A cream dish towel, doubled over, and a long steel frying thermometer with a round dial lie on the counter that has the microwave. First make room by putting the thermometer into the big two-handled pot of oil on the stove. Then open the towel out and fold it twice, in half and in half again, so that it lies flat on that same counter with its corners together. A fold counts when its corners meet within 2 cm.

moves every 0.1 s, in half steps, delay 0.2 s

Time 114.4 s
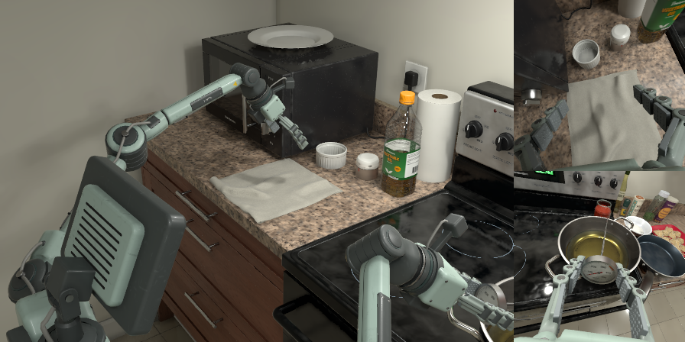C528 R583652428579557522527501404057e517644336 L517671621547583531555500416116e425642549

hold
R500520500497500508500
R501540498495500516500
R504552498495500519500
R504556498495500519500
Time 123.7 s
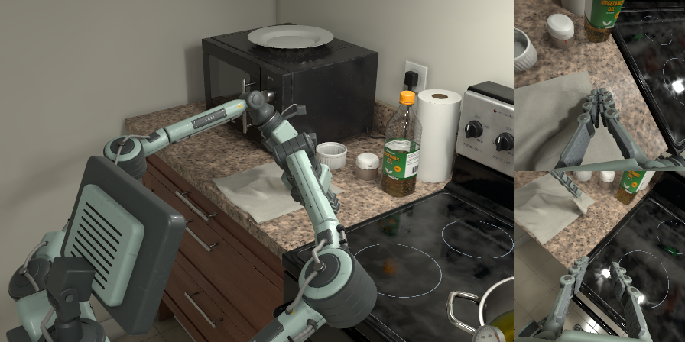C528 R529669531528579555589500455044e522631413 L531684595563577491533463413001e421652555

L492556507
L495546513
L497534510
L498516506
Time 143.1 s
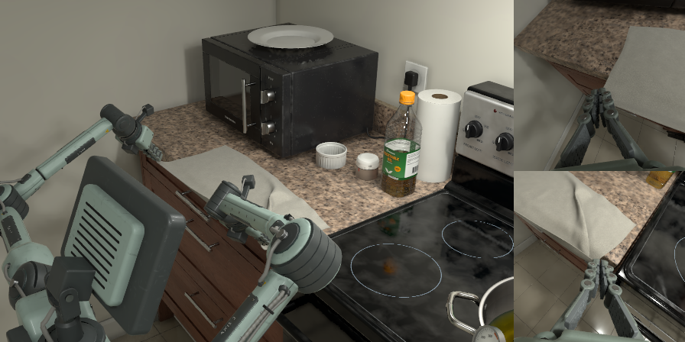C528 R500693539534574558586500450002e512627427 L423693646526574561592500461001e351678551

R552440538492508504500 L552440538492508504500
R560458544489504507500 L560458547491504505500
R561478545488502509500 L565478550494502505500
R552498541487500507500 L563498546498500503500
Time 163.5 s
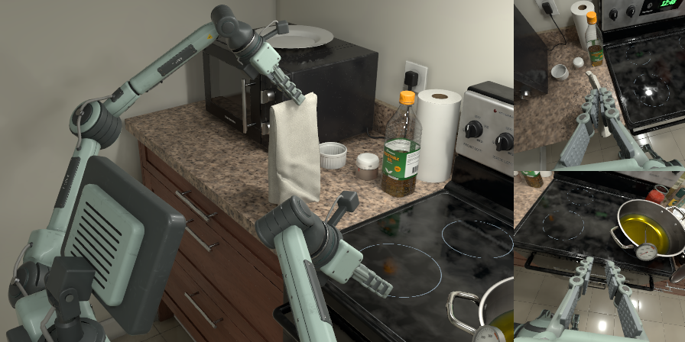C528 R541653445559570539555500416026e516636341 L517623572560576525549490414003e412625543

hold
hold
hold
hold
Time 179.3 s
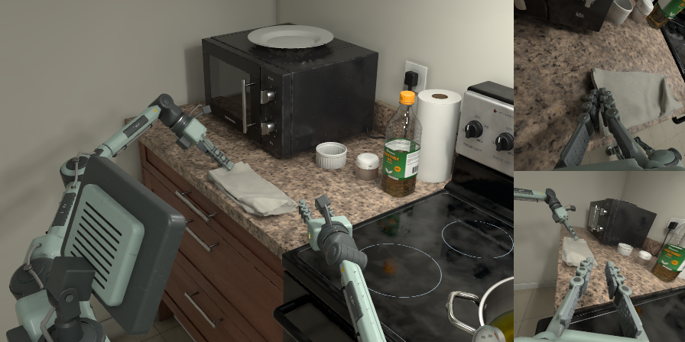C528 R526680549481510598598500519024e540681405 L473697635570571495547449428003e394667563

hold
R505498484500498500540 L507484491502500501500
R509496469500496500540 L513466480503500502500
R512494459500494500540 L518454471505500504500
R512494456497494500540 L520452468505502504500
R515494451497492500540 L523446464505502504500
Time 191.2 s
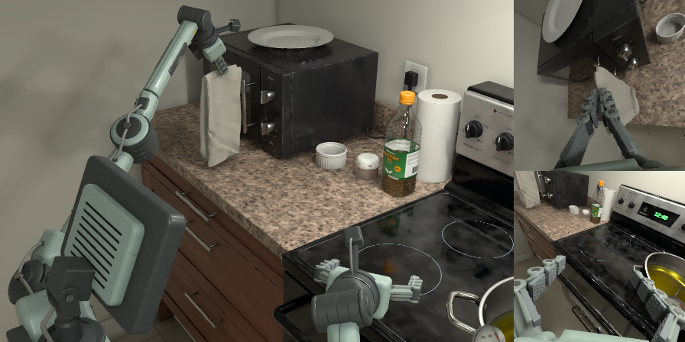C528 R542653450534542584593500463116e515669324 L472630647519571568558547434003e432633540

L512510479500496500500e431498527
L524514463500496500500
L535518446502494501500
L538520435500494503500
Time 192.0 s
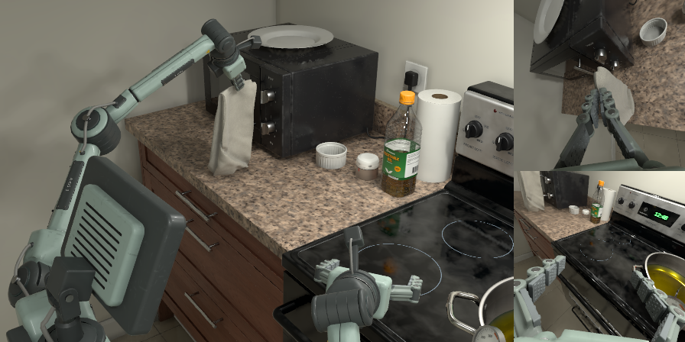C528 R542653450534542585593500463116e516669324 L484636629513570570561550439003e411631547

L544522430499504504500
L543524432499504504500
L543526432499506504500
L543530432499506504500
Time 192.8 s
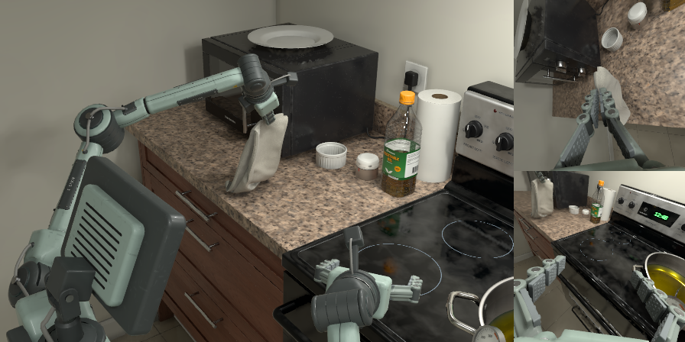C528 R542654450534542584593500463116e516669324 L503648598514570570554554435003e413629545

L535550441502506504500
L534550443503508502500
L535552446502508501500
L531558451502506501500
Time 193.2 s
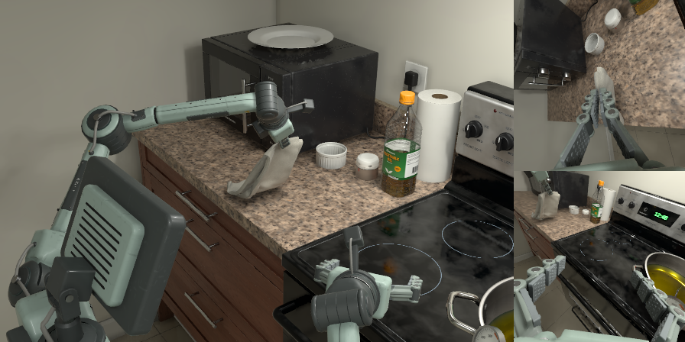C528 R542653450534542584593500463116e516669324 L511656586516569570550556434003e417629544

R500500500 L528564454503504502500
L525570458505504504500e529508495
L525570461505504504500e529508495
L523572464502504504500e531514496
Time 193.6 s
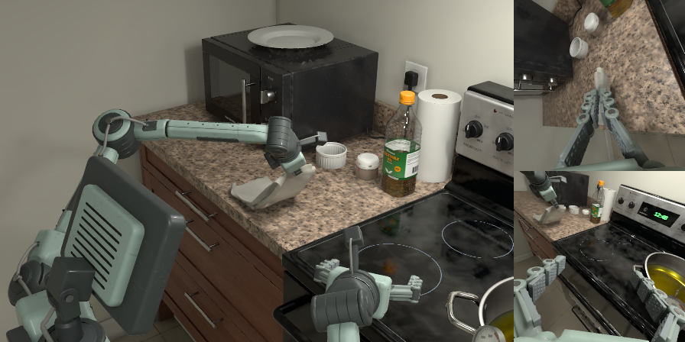C528 R542653450534542584593500463116e516669324 L518669575518568571546559433003e422632544

L520574468502504504500
L517570472503504502500
L513560480504504501500
L508546486
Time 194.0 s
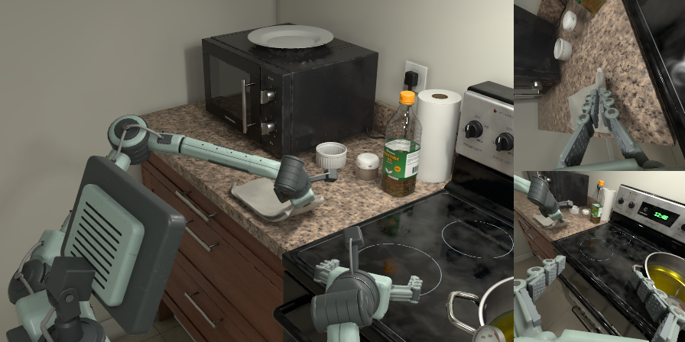C528 R542654450534542584593500463116e515669324 L523686566518566573542562434003e430635543

L506534489
L503518492
L500506497500500503500
L500500500
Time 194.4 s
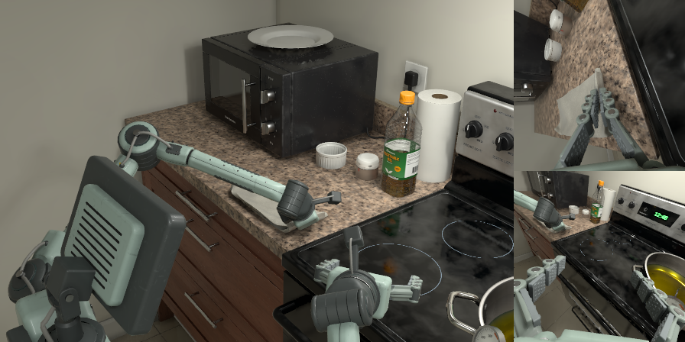C528 R542653450534542584593500463116e515669324 L525697563519564574540564434003e434638543

L500500500500500500500
hold
L499500502500500500519
hold
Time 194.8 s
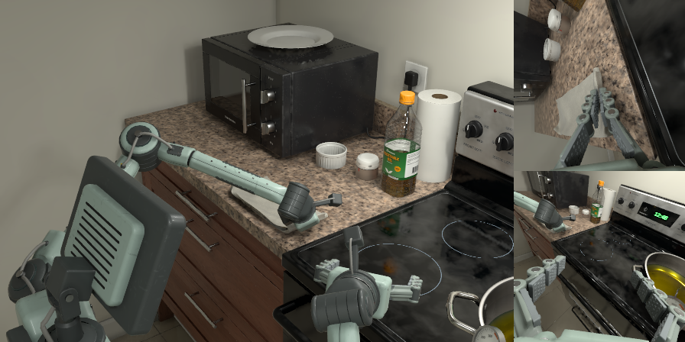C528 R542653450534542584593500463116e515669324 L525697562518564574540564435003e435639543

hold
hold
hold
hold
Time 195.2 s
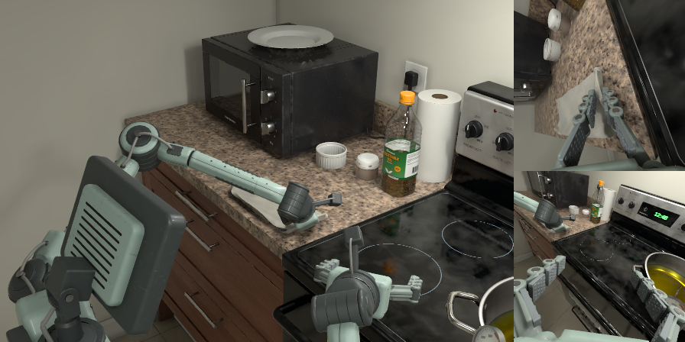C528 R542653450534542584593500463116e516669324 L525697563518564574540564435018e435639543

hold
hold
L506480492498500499500
L505458486495500496500
L490442500486498492500
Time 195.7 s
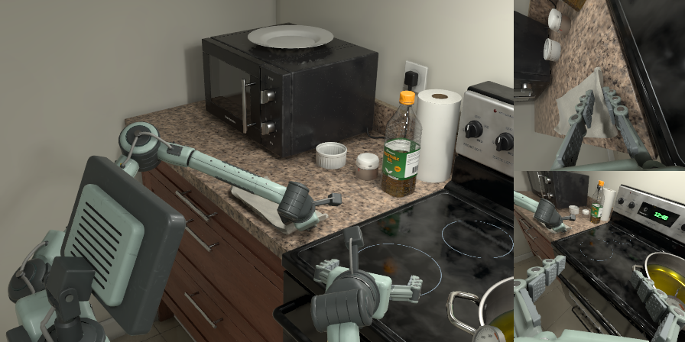C528 R542653450534542584593500463116e516669324 L525697563518564574540564435021e435639543

L473436522479496488500
L458438544473496486500e424492529
L448444553469496484500e413500534
L442454561468496483500
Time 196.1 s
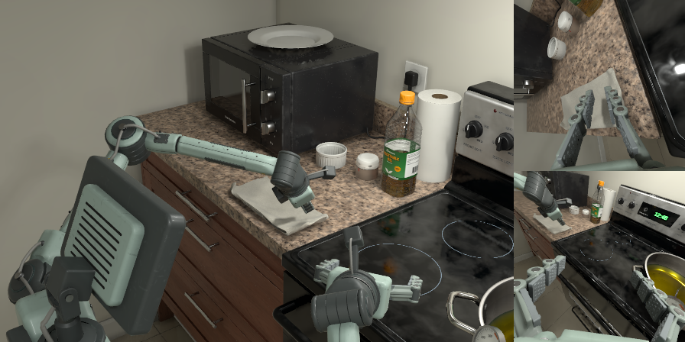C528 R542653450534542585593500463116e515669324 L523686563521570568544555429022e428636545

L440466567467496484500
L439484572469498484500
L439500574471500485500
L438512576471500485500
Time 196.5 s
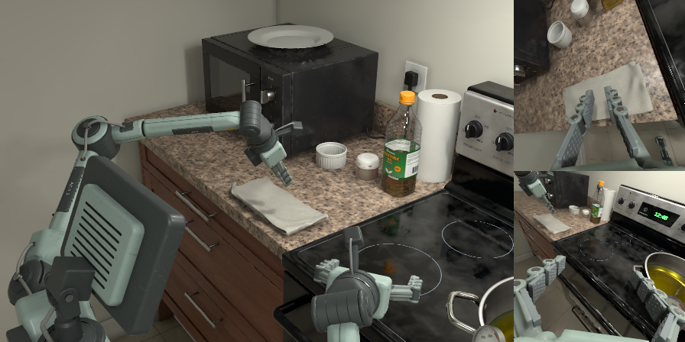C528 R542653450534542585593500463116e515669324 L510675576529582550552530420022e409639552

L440516577474498485500
L441516576474498485500e447536512
L441516576473500486500e457532507
L439516574473500486500e467532507
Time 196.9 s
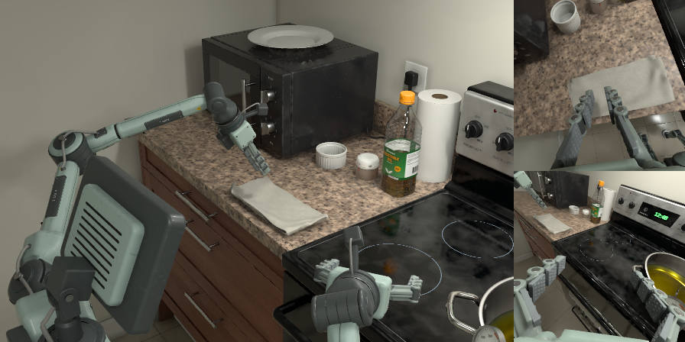C528 R542653450533542585593500463116e515669324 L497677593539587531554505416022e393649558

L443516573474500485500e479526507
L450514565477500487500
L454512556480500490500
L466508544486500492500
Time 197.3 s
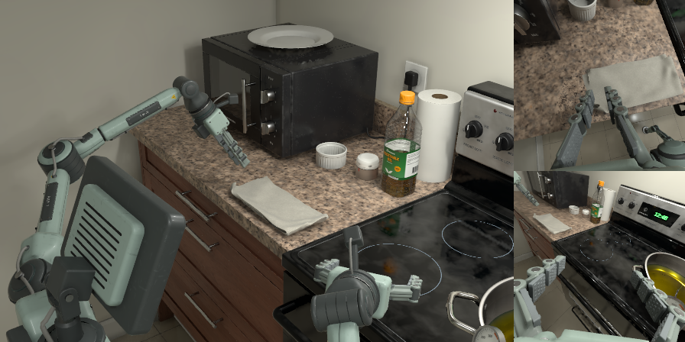C528 R542653450534542584593500463116e515669324 L482681612551585510553478418022e385656560

L474508533489498494500
L488504516
L496502505
L500498500500500500500
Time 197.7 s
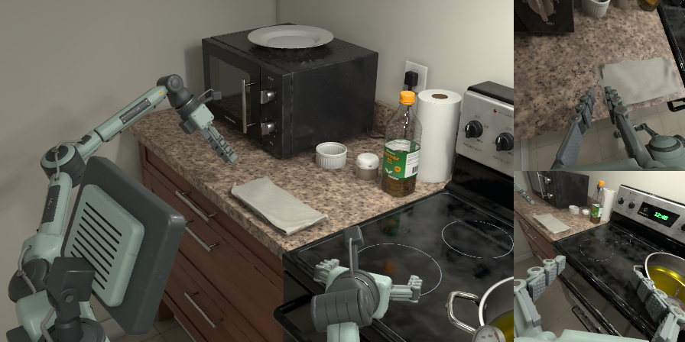C528 R542653450534542584593500463116e516669324 L475682620556583501552466421022e386659560

hold
hold
L514506505495498494528
L527512511488496486500
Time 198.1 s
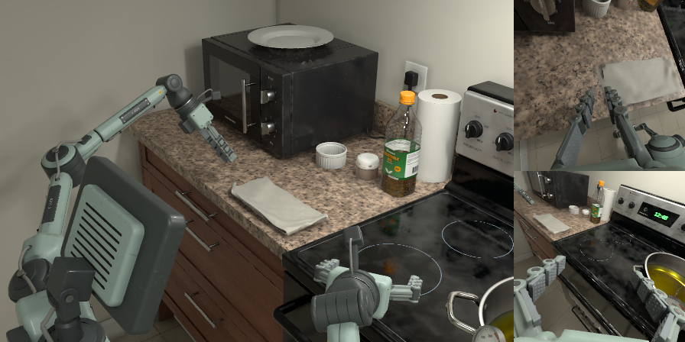C528 R542653450534542584593500463116e516669324 L475682621556583500551465422022e386659560

L535518514485496481500
L538518517484494478500
L536516518487494477500
L532514515488494480500
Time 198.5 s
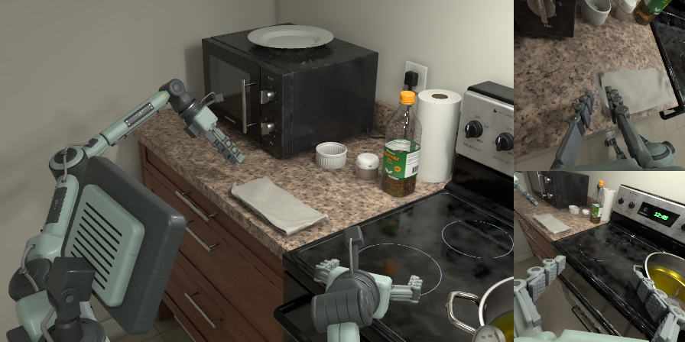C528 R542653450534542584593500463116e516669324 L481685623565575495549453427029e390661561

L524512511489496484500
L518508509493498489500
L511504506496498495500
L504500501500498497500
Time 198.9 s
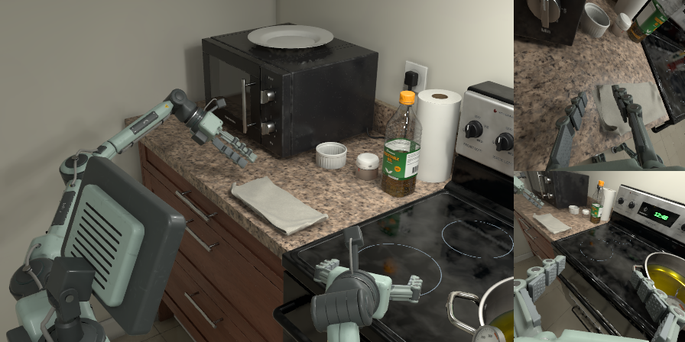C528 R542653450534542584593500463116e516669324 L487688626575565491544440433050e394665562

L498500499
hold
L500500500
L501500498502502501460
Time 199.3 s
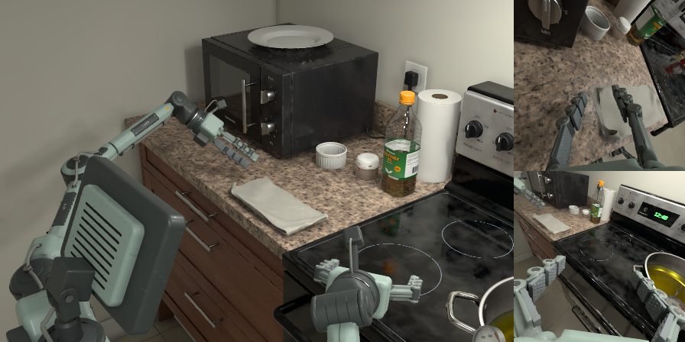C528 R542653450534542584593500463116e516669324 L488689626577564491543438434050e395666562

L500498490510510500460
L498498480518518499460
L494496475526524500500
L493496469531530499500
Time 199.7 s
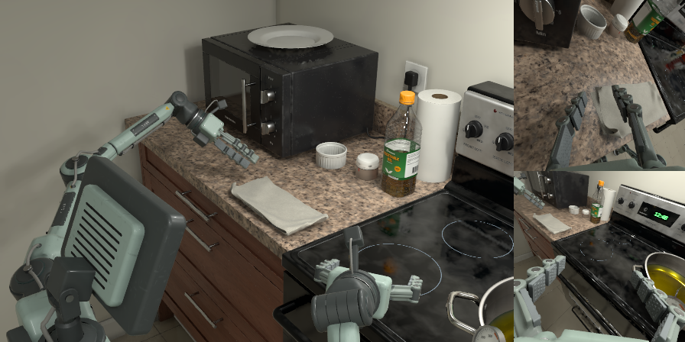C528 R542653450534542584593500463116e516669324 L488688625576564490540442429050e394666562

L496496466533532500460
L495496468533532500470
L494496465533532500500
L494498465533532500500
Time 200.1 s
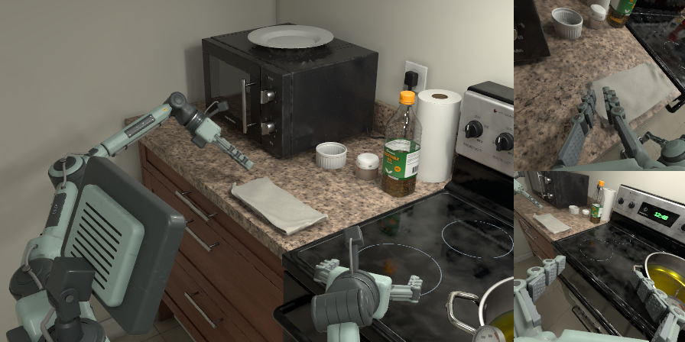C528 R542653450534542584593500463116e516669324 L487687618574566489521462410010e388667562

L494496465534534499500
L493500467533532500500
L488512473527526501500
L486522479520520500500
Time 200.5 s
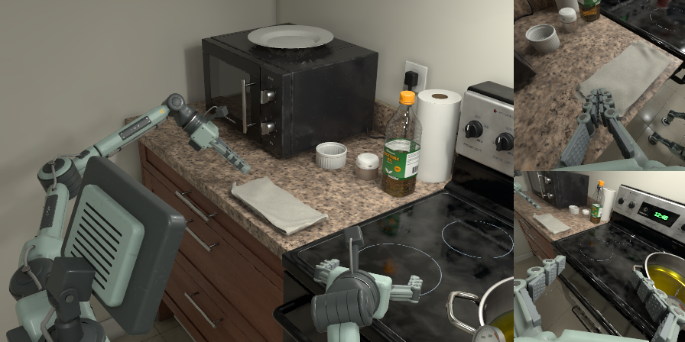C528 R542653450534542584593500463116e516669324 L486687610572569489497488401000e382668562

L486528489510510500500e474506495
L488526496
L493514499
L498506499
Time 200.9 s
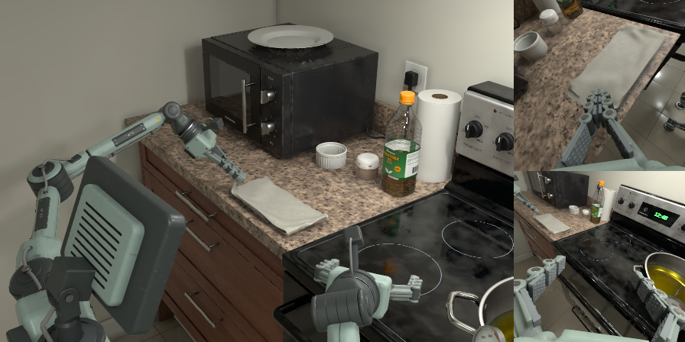C528 R542653450534542584593500463116e516669324 L483691607570571490486500401000e376669561

L500500500500502500500
hold
L500500500
hold
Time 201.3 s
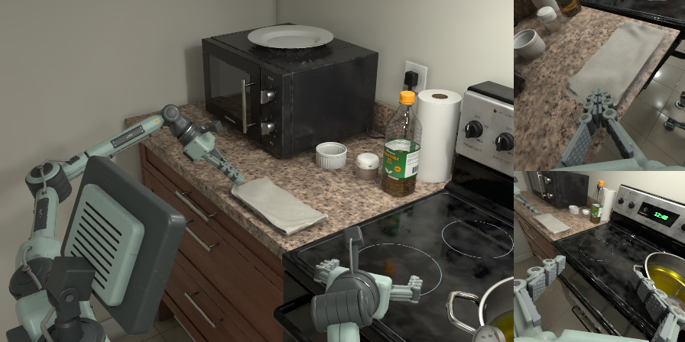C528 R542653450534542584593500463116e515669324 L482693606570571489485500401000e375670560

L492502501
L483504502
L479506504
L479510504
L482512504
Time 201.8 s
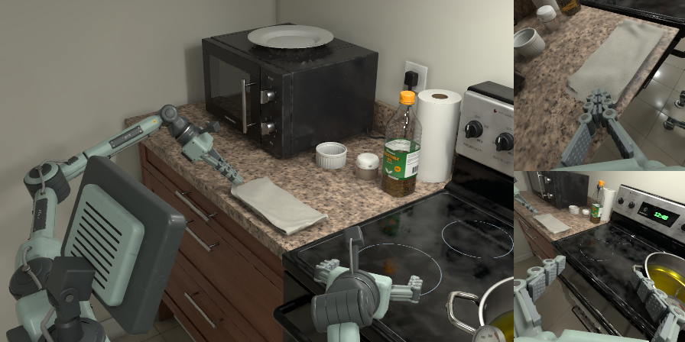C528 R542653450534542584593500463116e515669324 L481693607570571489485500401000e374670560

L485514503
L489512501
L492510501
L496506502
